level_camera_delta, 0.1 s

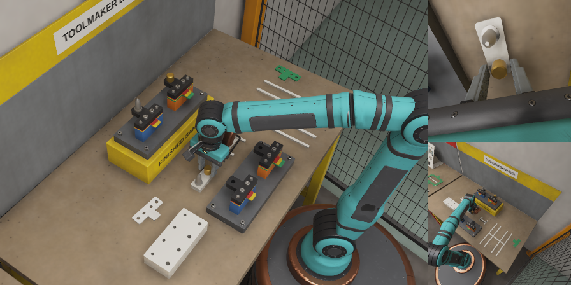R 62 1257 979, 0 100 0, -84 0 55, 35. Camera 1292, 5 76 65, 100 -7 0

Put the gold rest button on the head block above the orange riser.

R500500500500500500465
